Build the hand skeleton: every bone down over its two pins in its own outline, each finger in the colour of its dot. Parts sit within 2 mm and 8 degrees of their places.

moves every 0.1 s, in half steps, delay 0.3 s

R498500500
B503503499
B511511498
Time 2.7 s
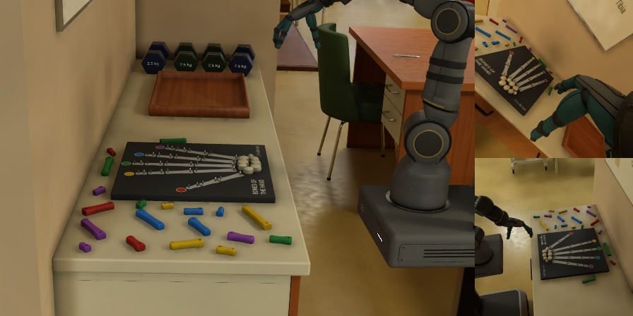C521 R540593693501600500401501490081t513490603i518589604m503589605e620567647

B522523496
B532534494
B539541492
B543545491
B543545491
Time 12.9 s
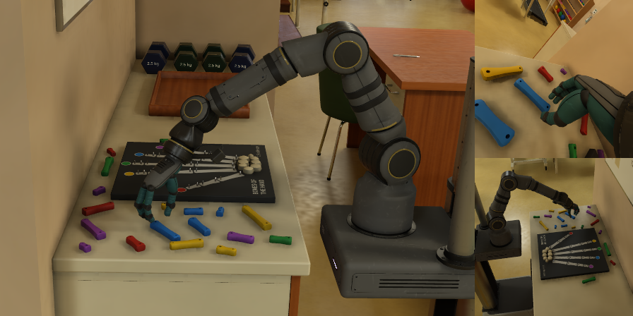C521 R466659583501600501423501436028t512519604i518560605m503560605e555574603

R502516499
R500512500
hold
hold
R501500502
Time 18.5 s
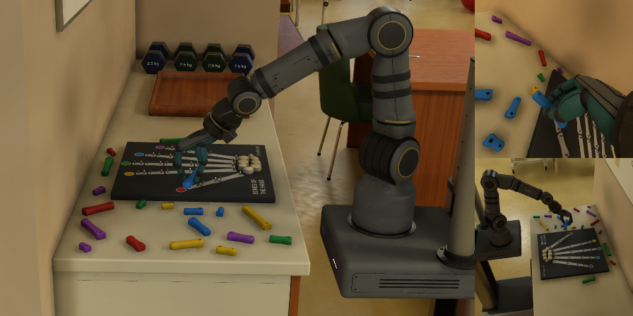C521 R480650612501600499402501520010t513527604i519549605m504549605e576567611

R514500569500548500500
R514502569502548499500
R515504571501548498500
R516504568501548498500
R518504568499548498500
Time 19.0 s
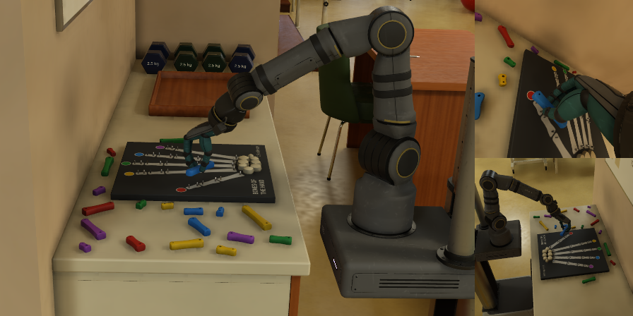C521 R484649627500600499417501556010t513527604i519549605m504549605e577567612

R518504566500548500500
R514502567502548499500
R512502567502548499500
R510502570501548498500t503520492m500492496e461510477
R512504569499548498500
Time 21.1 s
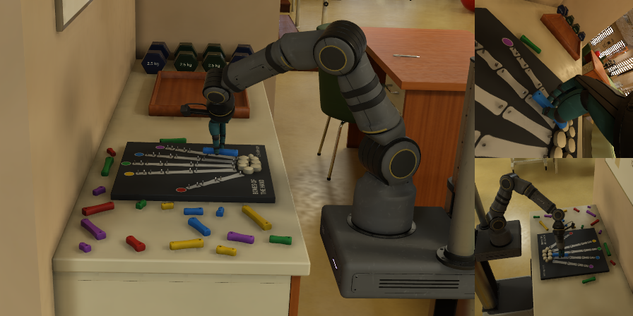C521 R493655669501600499508501600010t514527604i519549605m504549605e552575605

hold
R500500500
hold
hold
hold
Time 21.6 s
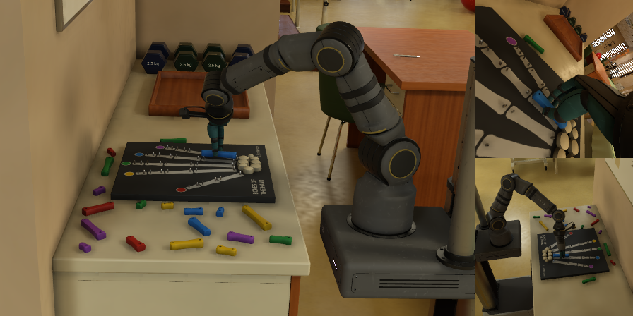C521 R492656669502600499506501600010t514527604i519549605m504549605e551576605

R500500500
R499502498
R499504498
R500506500
R500508500
R502508501
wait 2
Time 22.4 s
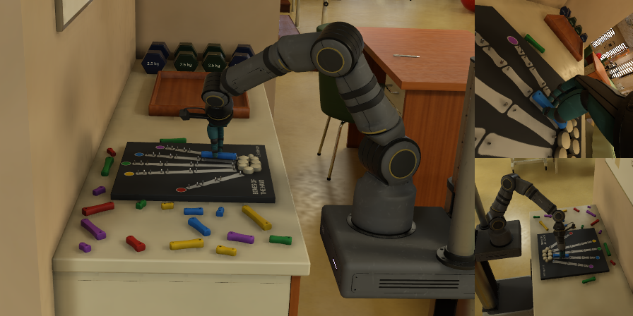C521 R492657669502600499505501600010t514527604i519549605m504549605e551576605

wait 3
R500500500
R499500498
hold
hold
R500504500
R500506500t501519493
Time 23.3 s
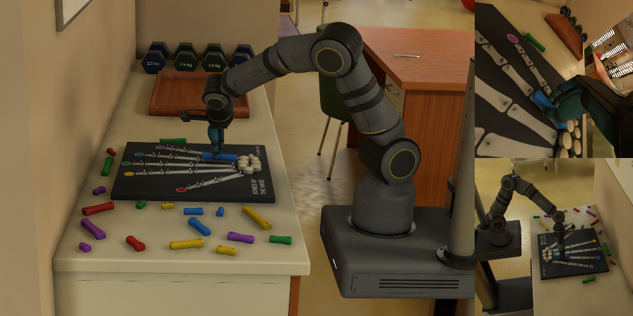C521 R493658669502600499505501600010t514527604i519549605m504549605e551576605

R500508500
R500508500
R500506500
hold
hold
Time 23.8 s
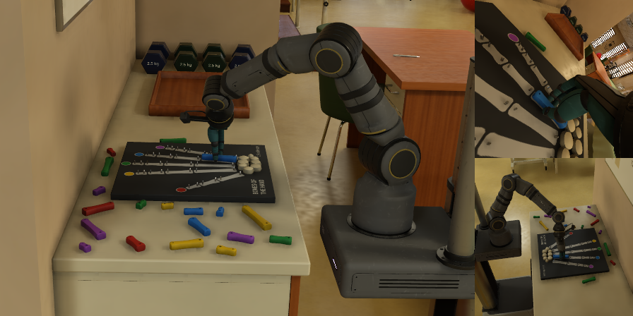C521 R493659669502600499505501600010t514527604i519550605m504549605e551576605

Rt500510497i499493498m500496498
R500500500t500501500i500499500m500499500
Rt500499500i500501500m500501500
R500498500t500499500i500502500m500502500
R502494499t500498500i500502500m500502500
R502486499t500498500i500503500m500503500
R500474500t500495500i500505500m500506500
R498468501t499497500
R498472501i499503500
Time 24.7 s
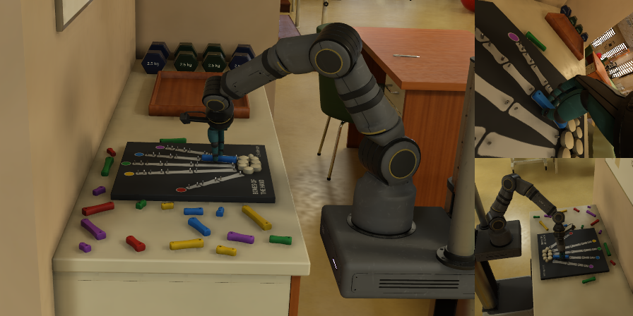C521 R493659669502600499505501600014t514525605i519552606m504551605e551576605

Rm499501500
hold
hold
hold
R498496484
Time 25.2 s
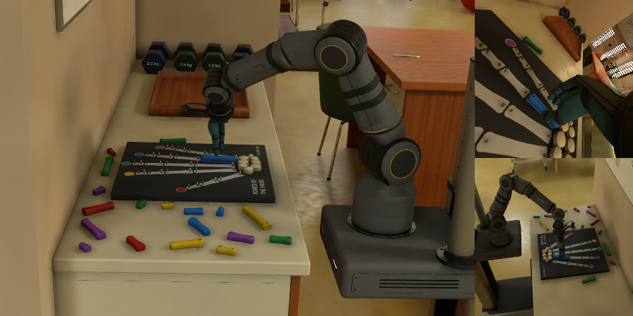C521 R493654669502600499505501600023t513521605i518557606m504557605e553575605

R495490464500498500500
R490486439500496500500
R487484421502494499500
R487484404502494499500
R486486392502494501500
R484490386502494501500
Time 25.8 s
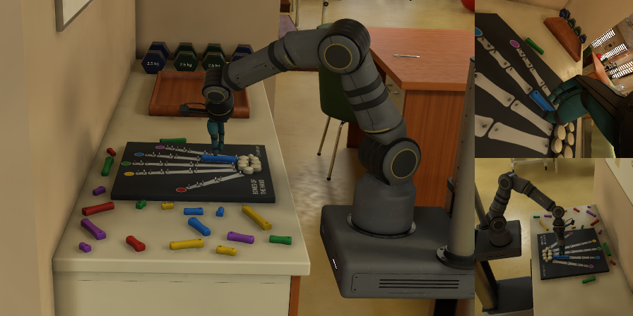C521 R492653666502600499505501600023t513521605i518557606m503557605e555574604

R484494386502492501500
R484498386502492499500
R483500389500492500500
R482506387500492500500
R480508385501492502500
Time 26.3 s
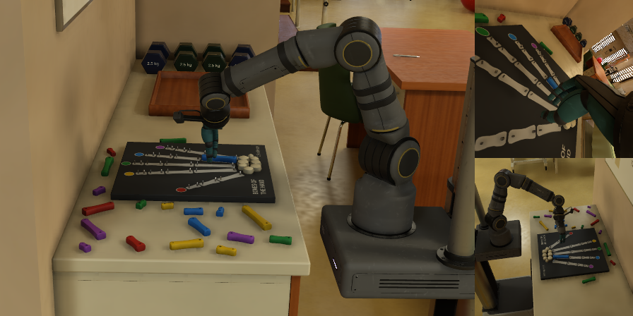C521 R489650642501600501500499600023t513521605i518557606m503557605e561572600

R480512385502492501500
R480512387502494501500
R482514393502494499500
R483516399500494500500
R488518416500494500500
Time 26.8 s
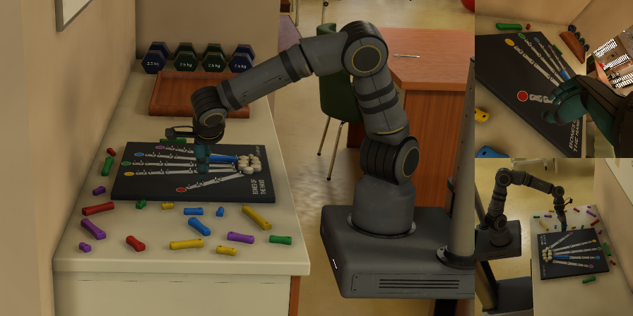C521 R486651618500600502494498600023t513521605i518557606m503557605e561573594

R491516436
R494510462
hold
hold
hold
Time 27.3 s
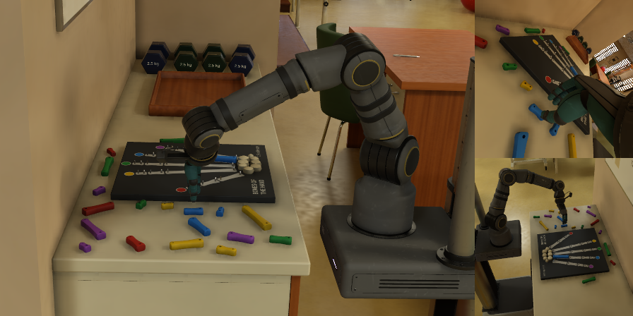C521 R483655598500600504490496599023t513521605i518557606m503557605e558577586

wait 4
R499498502
hold
hold
R501504510i500501500m500501500
R500510516502500501500
R501516520
R501520518
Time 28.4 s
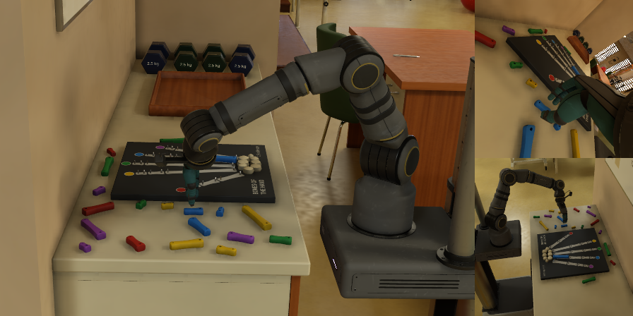C521 R482655596500600503490497599023t513521605i518557606m503557605e557578585

R500524515
R498526509
R499526504
R501524502
R500518500
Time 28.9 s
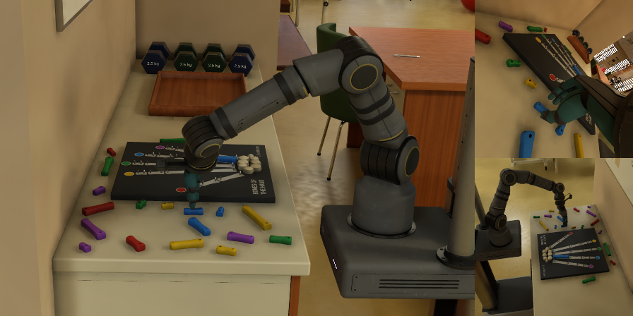C521 R482659600499600504490495599024t513521605i518558606m503558605e557578585

R500512500
hold
hold
hold
Rt500503500i500496500m500497500
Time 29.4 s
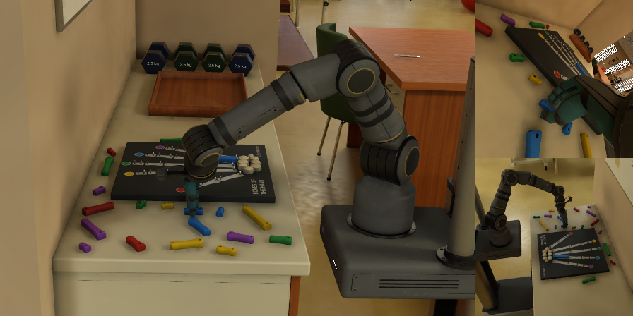C521 R482663600499600505490495599024t513521605i518558606m503558605e556580583

Rt500505500i500494500m500494500
Rt500505500i500494500
Rt500505500i500494500m500494500
Rt500505500i500494500m500494500
Rt500505500i500494500m500494500
Rt500501499i500497499m500498499
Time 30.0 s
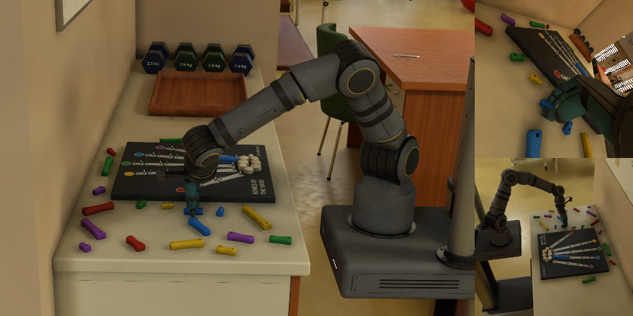C521 R482663600499600504490495599016t513525605i518553606m503553606e555580583

R499500502t500509497i500494497m501498498
Rt501517494i499490495m501496497
Rt502522492i499487495m501494497
hold
Rm500493497
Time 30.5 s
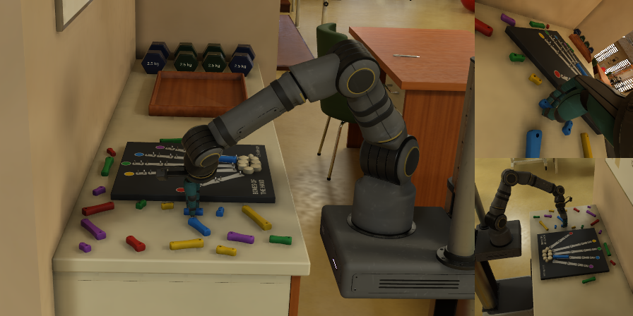C521 R482663600499600504490495599010t513526605i518548605m503549605e555580583

hold
Rt503520492
hold
R501494502
R501486502
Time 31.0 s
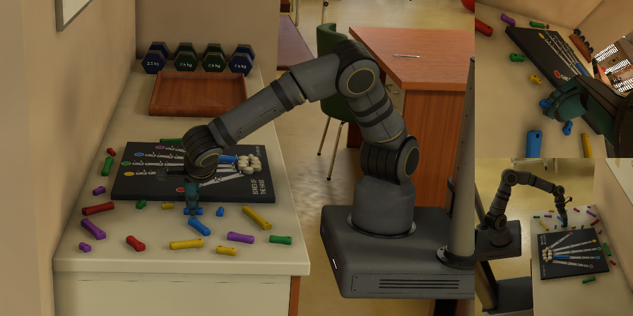C521 R482663600499600505490495599008t512528604i518548606m504549605e555580583

R500476500
R502470499
R500462500
R499460504
R494464518500502500500
